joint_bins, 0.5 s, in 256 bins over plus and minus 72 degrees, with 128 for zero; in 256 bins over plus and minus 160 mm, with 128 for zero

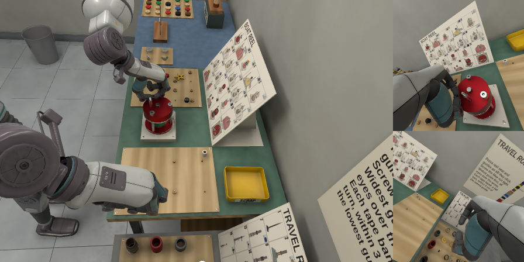R joints 97 82 -104 123 50 -52 56, 572 -404 230, 1 0 -100, 100 -1 1, 10, tips 24 37 133, 26 79 135, 9 55 92. L joints 86 30 -107 114 36 -90 118, 587 35 104, 0 0 -100, -91 -42 0, 0, tips 23 -45 131, 28 -69 133, 9 -54 85. Torso joints 559. Base. Camera 643 -603 728, 11 62 -78, 99 -7 8

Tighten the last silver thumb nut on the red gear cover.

128 128 128 128 128 128 128 22 128 128 128 128 128 128 128 128 128 144 142 109 127 128 204 52 0 127 133 131 127 122 130 128 127 125 129 128 128 128
